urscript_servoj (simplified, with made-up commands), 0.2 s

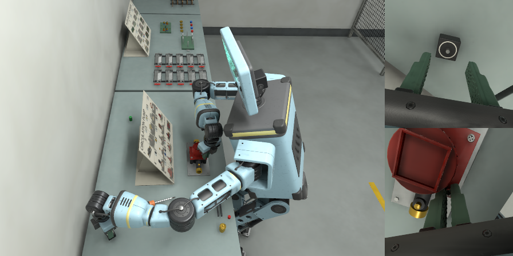R joints 106 -2 -93 120 -102 98 157, 273 54 65, 12 -6 -99, -58 -81 -2, 8. L joints 104 60 -79 57 85 -89 52, 550 573 64, -1 0 -100, -82 57 0, 50. Torso joints 429. Base. Camera 88 1047 1260, 18 -69 -70, -95 -30 4
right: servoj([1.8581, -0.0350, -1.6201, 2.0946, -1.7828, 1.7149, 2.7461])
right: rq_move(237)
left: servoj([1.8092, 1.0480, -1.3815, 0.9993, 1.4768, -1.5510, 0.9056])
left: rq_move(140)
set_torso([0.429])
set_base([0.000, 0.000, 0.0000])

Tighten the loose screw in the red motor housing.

right: servoj([1.8513, -0.0351, -1.6176, 2.0975, -1.7948, 1.7262, 2.8444])
right: rq_move(214)
